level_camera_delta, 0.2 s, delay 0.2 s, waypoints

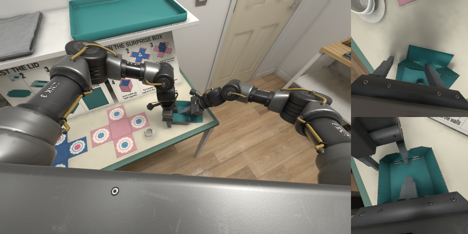R 41 612 405, -72 69 5, 6 0 100, 0. L -30 613 364, 4 100 0, 8 0 100, 80. Base. Head 3 59. Camera 635, 0 85 52, 100 0 0

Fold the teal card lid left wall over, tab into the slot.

R501509498499500498500 L495492502499499501499 B500500500 E499500
